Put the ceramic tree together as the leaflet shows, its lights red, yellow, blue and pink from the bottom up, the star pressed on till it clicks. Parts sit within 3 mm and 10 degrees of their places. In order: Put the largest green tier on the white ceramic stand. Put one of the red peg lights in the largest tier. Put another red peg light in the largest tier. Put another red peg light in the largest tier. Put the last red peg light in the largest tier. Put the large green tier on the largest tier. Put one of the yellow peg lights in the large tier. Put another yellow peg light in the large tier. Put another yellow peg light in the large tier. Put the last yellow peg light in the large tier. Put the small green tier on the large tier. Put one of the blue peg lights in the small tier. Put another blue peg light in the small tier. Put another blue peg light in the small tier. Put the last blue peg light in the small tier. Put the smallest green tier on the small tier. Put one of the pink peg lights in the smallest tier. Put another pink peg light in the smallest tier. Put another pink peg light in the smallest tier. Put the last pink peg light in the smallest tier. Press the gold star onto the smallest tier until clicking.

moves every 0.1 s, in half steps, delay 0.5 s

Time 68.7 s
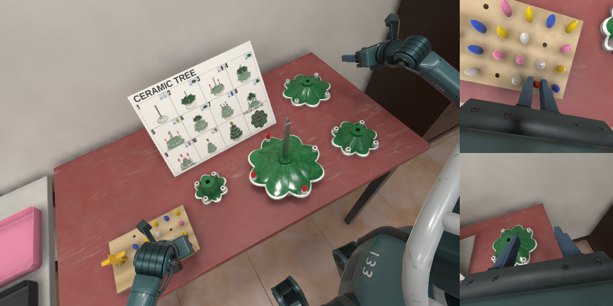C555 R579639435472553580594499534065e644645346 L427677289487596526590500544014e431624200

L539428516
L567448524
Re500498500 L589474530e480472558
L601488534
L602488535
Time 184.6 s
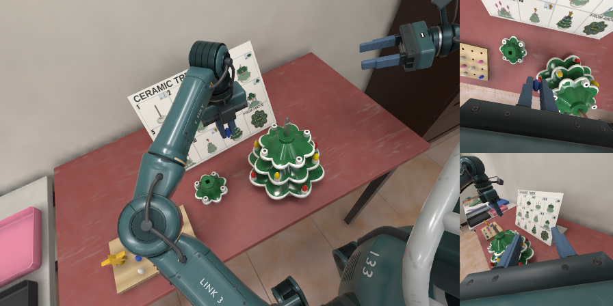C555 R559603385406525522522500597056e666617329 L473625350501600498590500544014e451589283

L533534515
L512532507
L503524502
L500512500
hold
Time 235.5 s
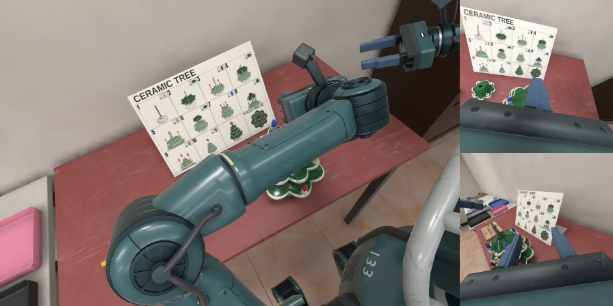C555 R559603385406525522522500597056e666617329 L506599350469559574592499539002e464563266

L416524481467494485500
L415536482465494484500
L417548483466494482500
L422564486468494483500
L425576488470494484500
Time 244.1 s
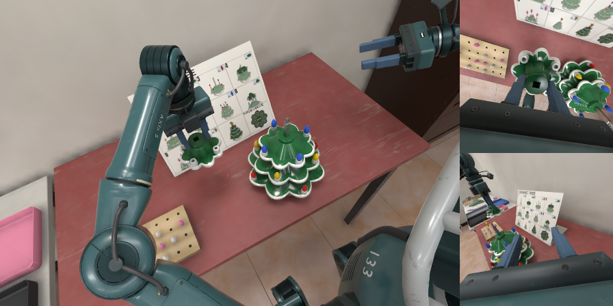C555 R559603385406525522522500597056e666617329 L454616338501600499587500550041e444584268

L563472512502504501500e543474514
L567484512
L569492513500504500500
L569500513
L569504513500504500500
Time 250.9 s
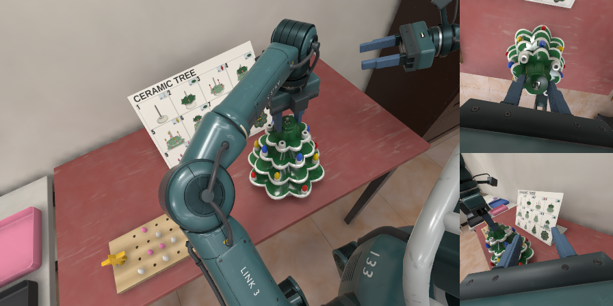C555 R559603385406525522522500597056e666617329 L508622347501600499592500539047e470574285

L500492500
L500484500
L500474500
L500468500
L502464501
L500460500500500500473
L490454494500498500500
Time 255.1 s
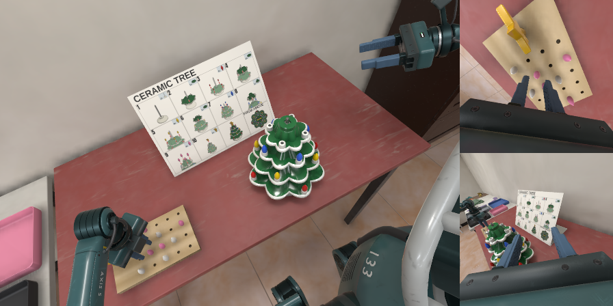C555 R559603385406525522522500597056e666617329 L408669287502600499533500594028e426615216

L498510499
L500504500
hold
L500500500
L500500500500500500496
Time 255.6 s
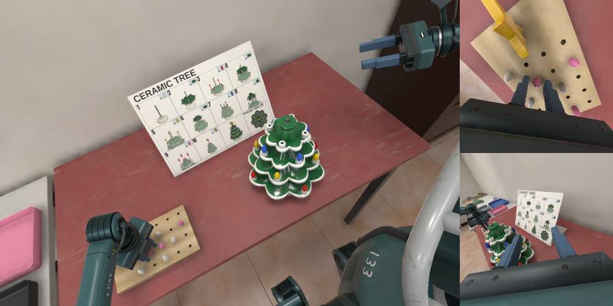C555 R559603385406525522522500597056e666617329 L408677287502600499533501595028e426616217

hold
L500500500500500500496
hold
L500500500500500500496
hold
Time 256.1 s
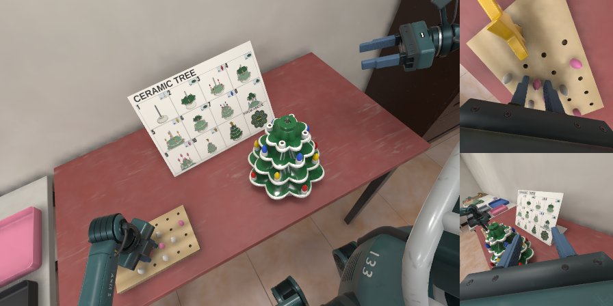C555 R559603385406525522522500597056e666617329 L408678287502600499533500595028e426617217

L500500500500500500496
hold
L500500500500500500496
hold
L500500500500500500496
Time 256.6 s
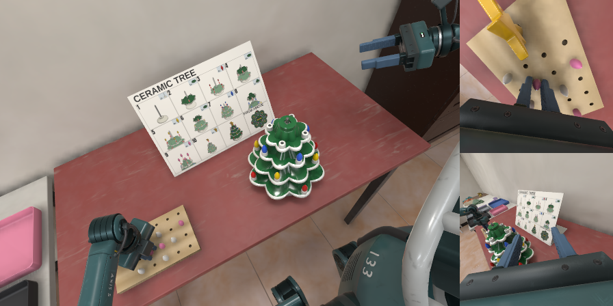C555 R559603385406525522522500597056e666617329 L408678287502600499532500595017e426617217

L500500500500500500505
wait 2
L500492500
L500484500
L500472500
L500464500
L500450500
L503438502
L513424510
L526418520500502500500
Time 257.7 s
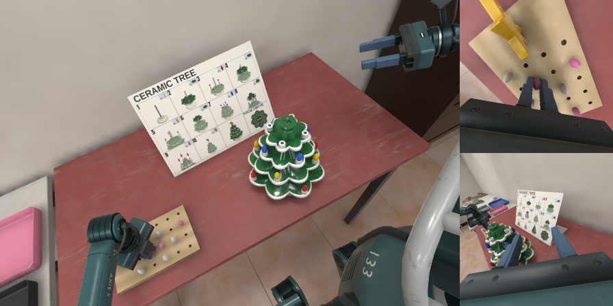C555 R559603385406525522522500597056e666617329 L408677287502600499533500595014e426617216

L547424535
L566438549
L574448555500502500500
L578450557e505452554
L576452556
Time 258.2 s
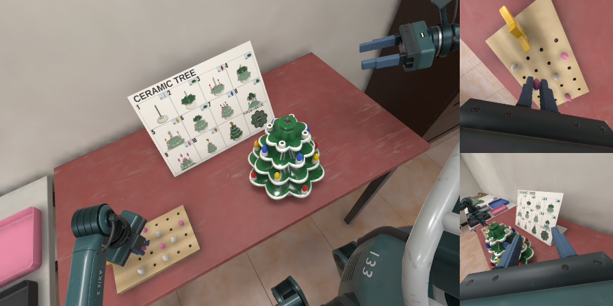C555 R559603385406525522522500597056e666617329 L409662288502600499533500595014e426614217

L578450557500502500500
L578452557
L578452557501502498500
L576452556e528454563
L577452559e536452565
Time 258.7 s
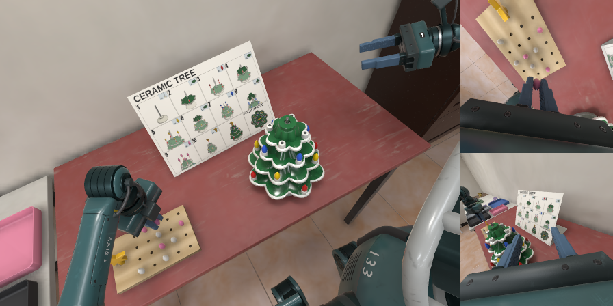C555 R559603385406525522522500597056e666617329 L425646300501600499534500594014e426604228

L578450560500502500500
L578452557
L578452557502502501500
L580454557
L582458558501502498500
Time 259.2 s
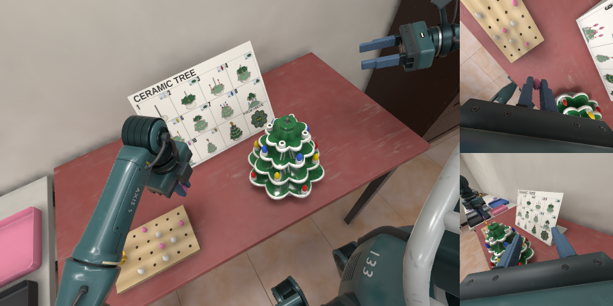C555 R559603385406525522522500597056e666617329 L446633315502600499535500594014e431592245

L583464556501502498500
L586474555
L588482555
L586492551e570486555
L580498545
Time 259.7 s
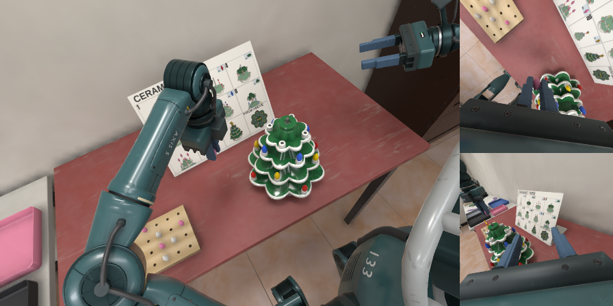C555 R559603385406525522522500597056e666617329 L466620330501600499537500593014e443582264

L561510534
L541522522
L519526511
L505522503
L500512500
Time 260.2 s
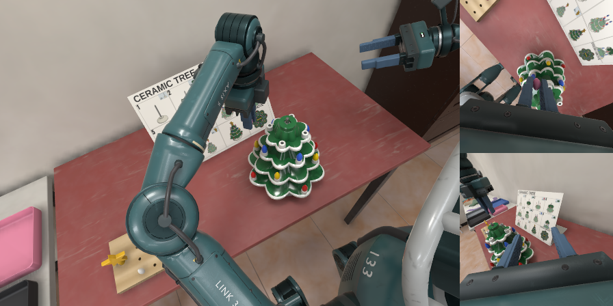C555 R559603385406525522522500597056e666617329 L489614345502600499538500593014e461577280

hold
hold
L502506501
L503512499
L503514499
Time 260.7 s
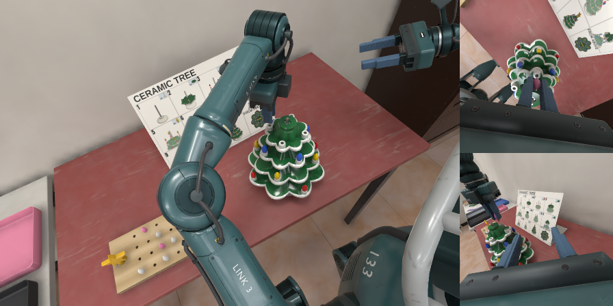C555 R559603385406525522522500597056e666617329 L499618350502600500537500593014e467578286

L502512501
L501514503
L499514502
L500514500
L500512500
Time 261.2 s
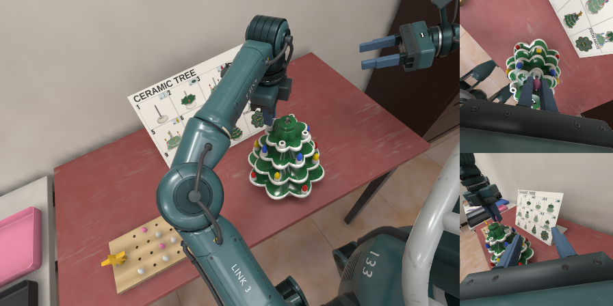C555 R559603385406525522522500597056e666617329 L499620350502600500537500593014e466578286

L500512500
L500510500
hold
hold
L502502501500500500515
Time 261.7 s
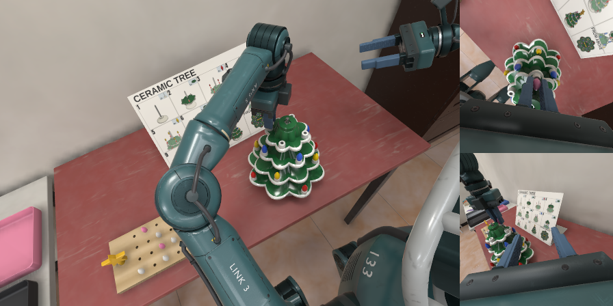C555 R559603385406525522522500597056e666617329 L499624350502600500537500593014e465580287

L502502501500500500514
hold
hold
hold
hold
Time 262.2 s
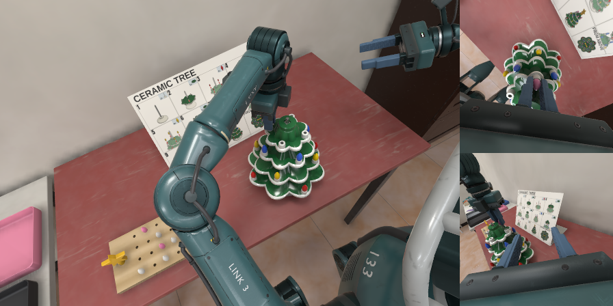C555 R559603385406525522522500597056e666617329 L499625350502600500537499593014e465580287

L500494500
L500486500
L501476498
L500470500
L498468499
L498468499
L498464499
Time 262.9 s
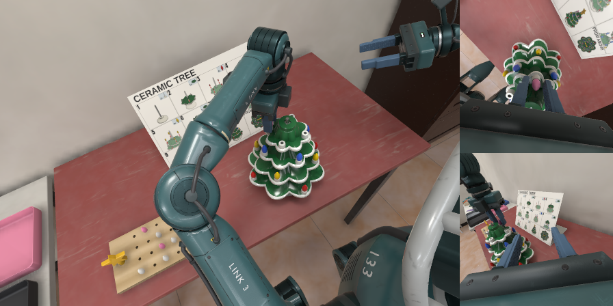C555 R559603385406525522522500597056e666617329 L499625350502600500537499593028e465580287

L495462497
L473474482
L448494467
L425508453
L418516449
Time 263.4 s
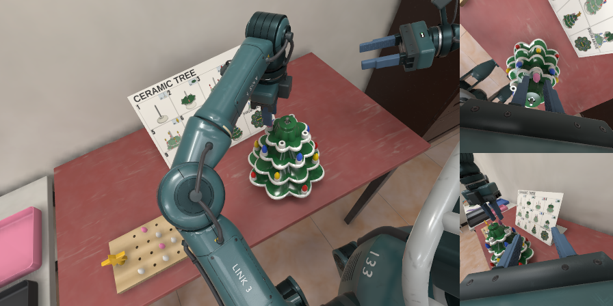C555 R559603385406525522522500597056e666617329 L499618350502600500537499593028e467578286

L415522447499498502500
L414526445e437512437
L419530445e441516435
L421534444498498499500e443524436
L424542444
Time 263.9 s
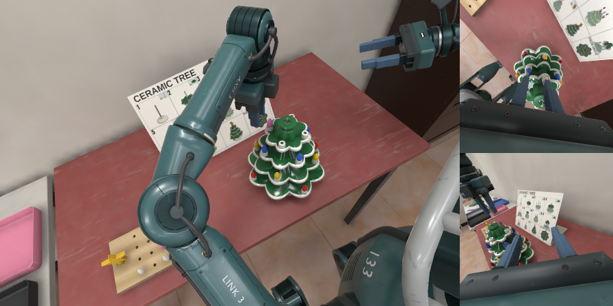C555 R559603385406525522522500597056e666617329 L490613344502600500537499593028e460577280

L423550441
L425552442
L426554445499498502500
L429552447
L428552446500498500500
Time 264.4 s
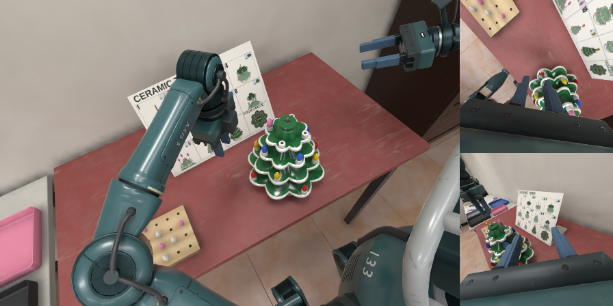C555 R559603385406525522522500597056e666617329 L468620330501600500536500593028e443581263

L427550447e476540435
L427552447
L428552446499498502500
L428552446
L429550447
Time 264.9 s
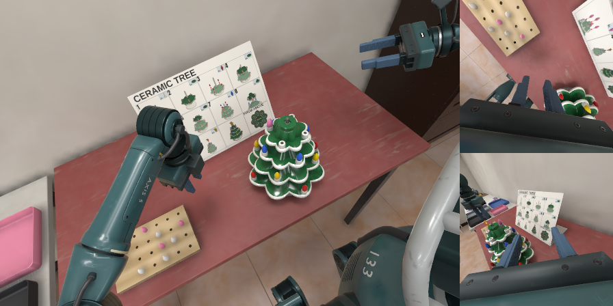C555 R559603385406525522522500597056e666617329 L448634315501600499535500594028e431592246

L433550449
L447552460500498500500
L462556470
L480556486
L491554495
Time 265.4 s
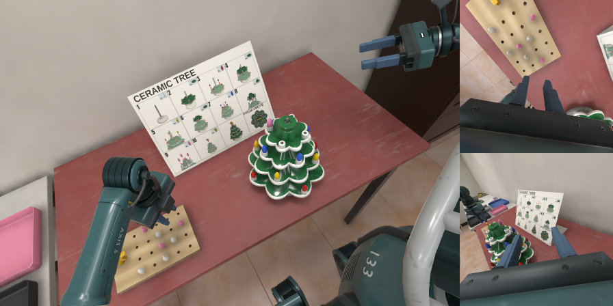C555 R559603385406525522522500597056e666617329 L429648301501600500534500594028e426604229

L498544499
L500536500
L500532500
L500532500
L500532500
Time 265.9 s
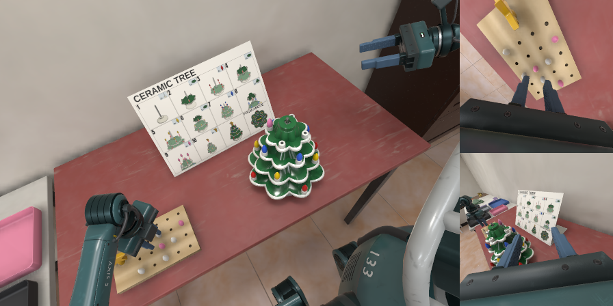C555 R559603385406525522522500597056e666617329 L417662292502600500533500594028e425613219

L500530500
L500526500
L500518500
L500510500
hold
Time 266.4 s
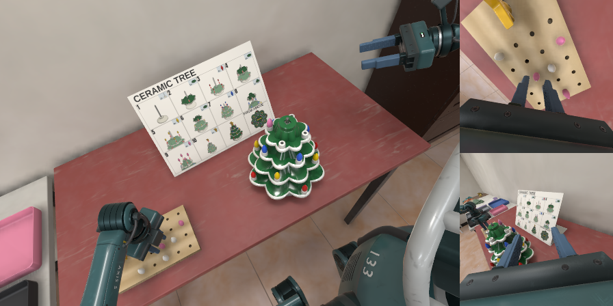C555 R559603385406525522522500597056e666617329 L417672291501600500533500594028e425616219

hold
hold
L500500500500500500496
hold
L500500500500500500496
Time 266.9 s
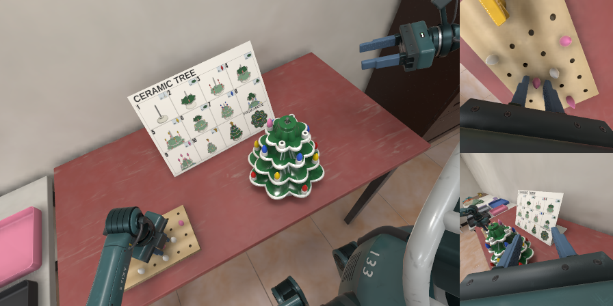C555 R559603385406525522522500597056e666617329 L417678291501600500533500594028e425617219

hold
L500500500500500500496
hold
L500500500500500500496
hold
L500500500500500500496
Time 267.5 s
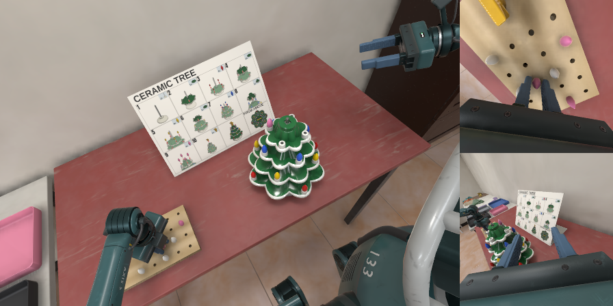C555 R559603385406525522522500597056e666617329 L417678291501600500533500594020e425617219

hold
L500500500500500500496
L500500500500500500505
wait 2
L500492500e502490501
L500484500
L499472502
L500464500
L500450500
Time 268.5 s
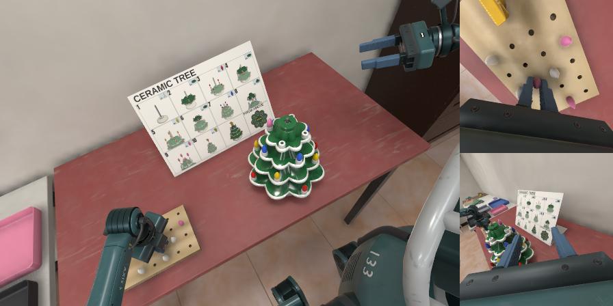C555 R559603385406525522522500597056e666617329 L417678291501600500533500594014e425617219

L502438501
L513424505
L529416510
L553424520
L574438528498502499500
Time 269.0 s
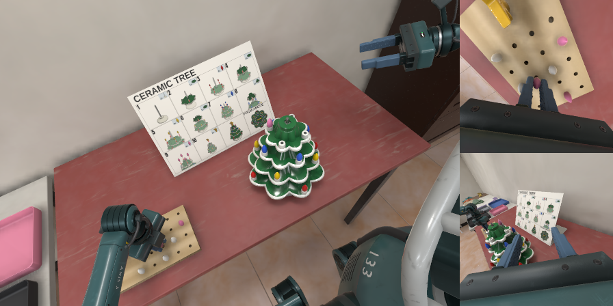C555 R559603385406525522522500597056e666617329 L417672291501600500533500594014e425615218

L587446530
L589448530500502500500e506454541
L589448530e510450543
L588448531501502498500e514450548
L590450532e518452552
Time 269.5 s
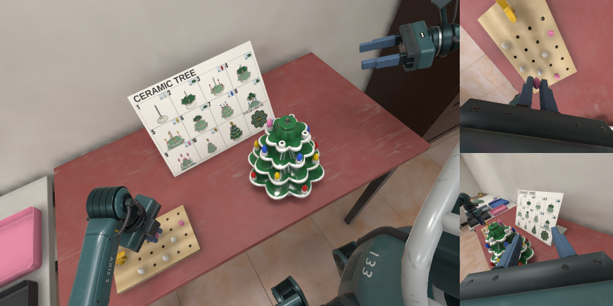C555 R559603385406525522522500597056e666617329 L423654294501600500533500594014e426610221

L590450532e521450554
L591448531500502500500e527448556
L591450531e532448556
L591450531e536450556
L593448532501502498500e543450558
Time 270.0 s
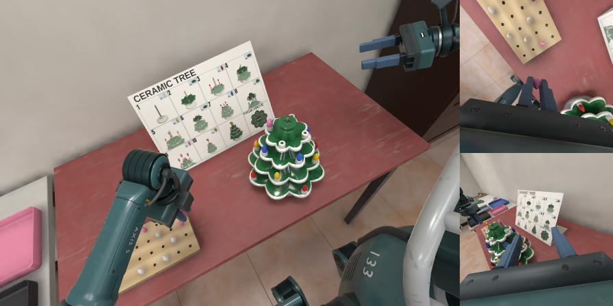C555 R559603385406525522522500597056e666617329 L446640302501600500535500594014e428598232

L593448532e548450556
L590450532e554454555
L590454537500502500500e559458558
L589462541e564462561
L592470550e569468564
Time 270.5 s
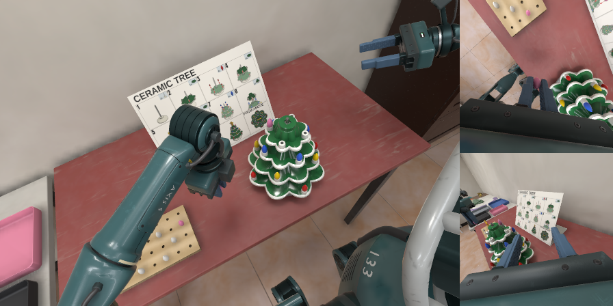C555 R559603385406525522522500597056e666617329 L469626310501600499536500593014e435585247

L590480556e573478564
L587492561e575486565
L584500562
L571504556501502498500
L557510550
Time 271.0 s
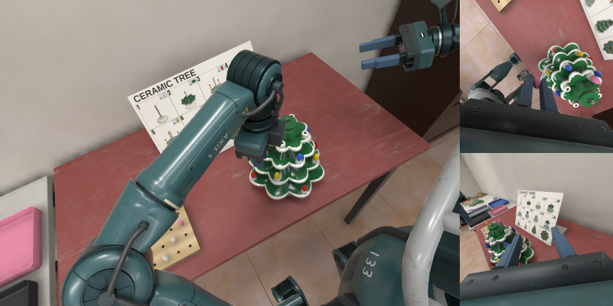C555 R559603385406525522522500597056e666617329 L493614319501600499537501593014e450573263

L532524540
L512534530
L501532522
L499522513
L499510506
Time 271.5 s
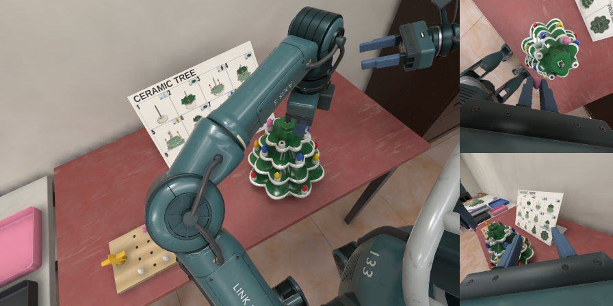C555 R559603385406525522522500597056e666617329 L516612334501600499538501593014e470569280

hold
hold
hold
L501506498
L501512498
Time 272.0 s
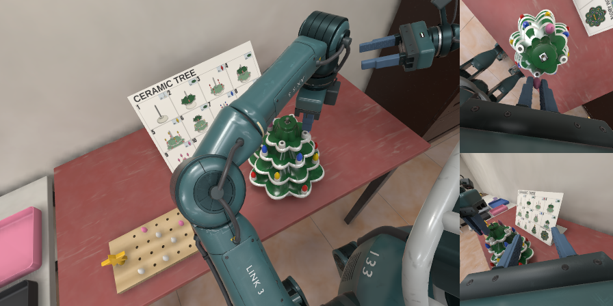C555 R559603385406525522522500597056e666617329 L520618342502600499538500593014e474573286

L498514499
L500512500
L500512500
L500514500
L499514502
L500514500
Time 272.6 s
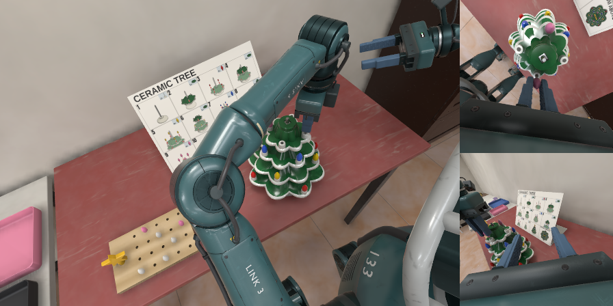C555 R559603385406525522522500597056e666617329 L520620341501600499538500593014e474573286

L500512500
L500510500
hold
hold
L500504500500500500514
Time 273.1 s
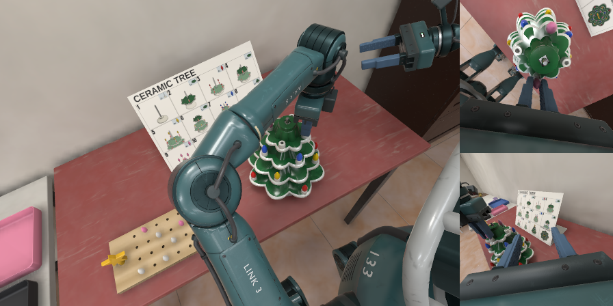C555 R559603385406525522522500597056e666617329 L520623342501600499538500593014e473574286

hold
hold
hold
hold
hold
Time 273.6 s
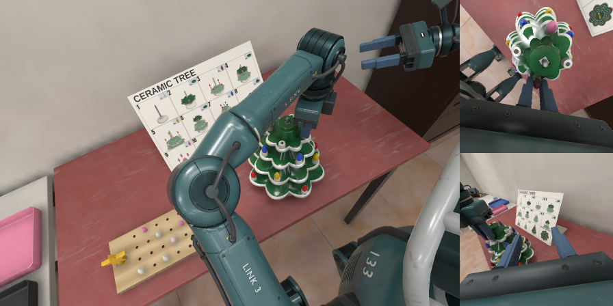C555 R559603385406525522522500597056e666617329 L520625342501600500538500593014e472575287

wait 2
L500492500
L500484500
L500476500
L500470500
L500468500
L502466501
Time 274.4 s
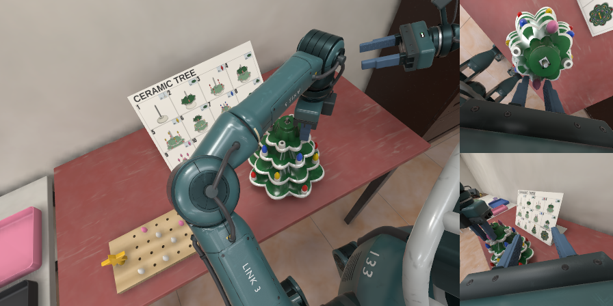C555 R559603385406525522522500597056e666617329 L520625342501600500538500593028e472575287

L500460500
L498454496
L481456489500506500500
L463464480500514500500
L438480468500524500500
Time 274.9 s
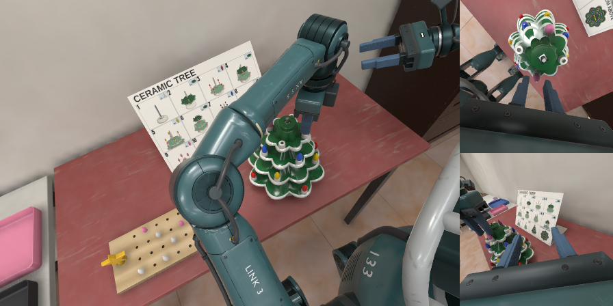C555 R559603385406525522522500597056e666617329 L520618342501600500538500593028e474573286

L420496455500532500500
L408504450500536500500
L406508451499538502500e423516445
L409514453497538501500
L413520455498538499500
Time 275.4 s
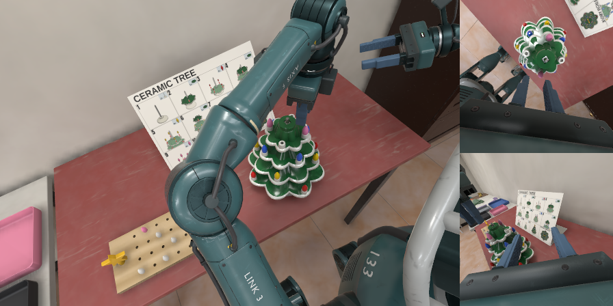C555 R559603385406525522522500597056e666617329 L514608339501600500544500590028e473570283

L415532463500538500500
L419538468499538502500
L423548473499538502500
L427556478500538500500
L428560481500536500500
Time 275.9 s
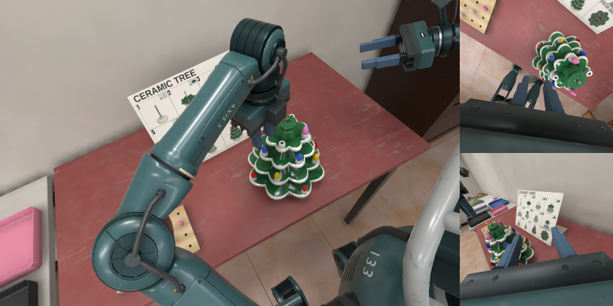C555 R559603385406525522522500597056e666617329 L490610327501600499571500570028e453574270

L429560479500538500500
L431560480499538502500e467542457
L431562480499538502500e472540458
L431560480500538500500
L426560480500538500500
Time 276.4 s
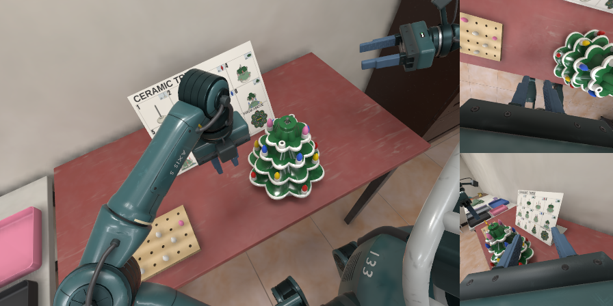C555 R559603385406525522522500597056e666617329 L469622320501600499591500542028e438586259

L426558480500538500500
L429556479500538500500
L432558478500536500500
L433558479500536500500
L445558484500530500500
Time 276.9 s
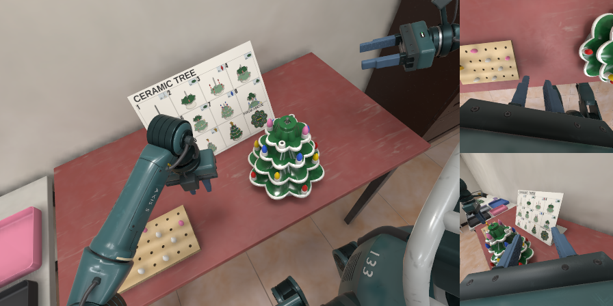C555 R559603385406525522522500597056e666617329 L451638316500600499600500509028e429598248

L458558489499522502500
L476560493499514502500
L489558496
L498550499e500508493
Re500498500 L499540502
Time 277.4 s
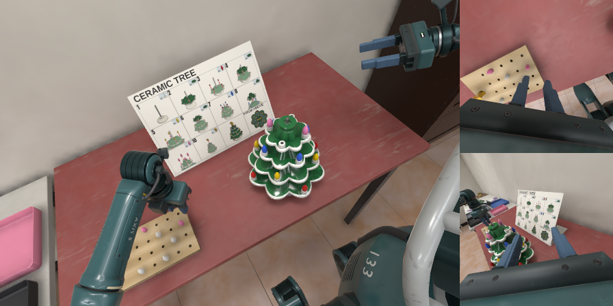C555 R559603385406525522522500597056e666617329 L433653311500600498597499476028e425609237

L501530503
L500530500
L501534498
L500532500
L500528500
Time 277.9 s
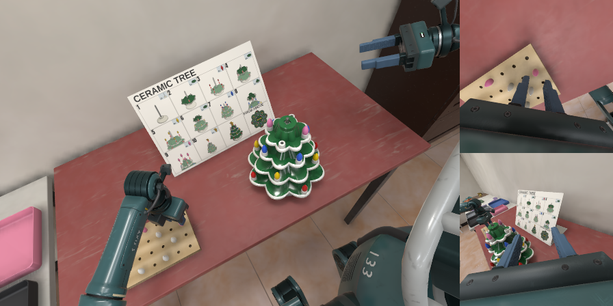C555 R559603385406525522522500597056e666617329 L428668310500600498595500468028e424614234

L500520500
L500510500
hold
hold
hold
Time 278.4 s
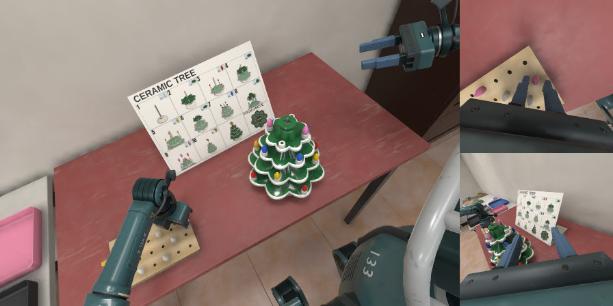C555 R559603385406525522522500597056e666617329 L428676310499600498595500468028e424615234

L500500500500500500496
hold
L500500500500500500496
hold
L500500500500500500496
hold
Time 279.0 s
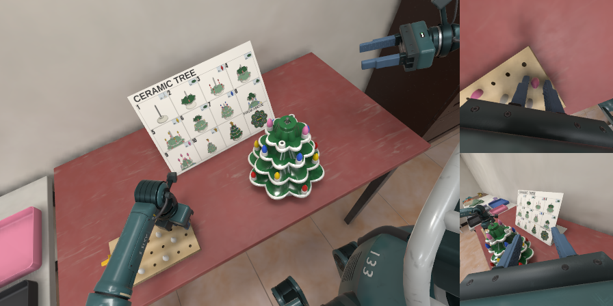C555 R559603385406525522522500597056e666617329 L428678310499600498595500468027e424616234

L500500500500500500496
hold
L503500499501500498496
hold
L503500499500500500496
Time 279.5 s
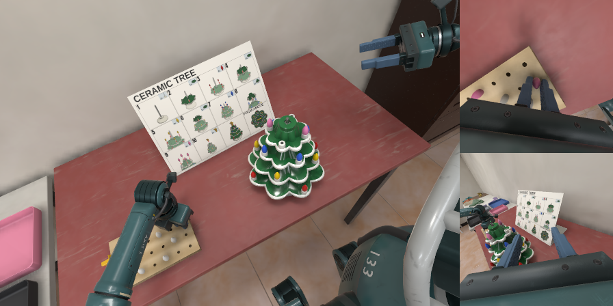C555 R559603385406525522522500597056e666617329 L428678310499600498595500468016e424616234

L503500499500500500505
hold
hold
L503494499
L503486499
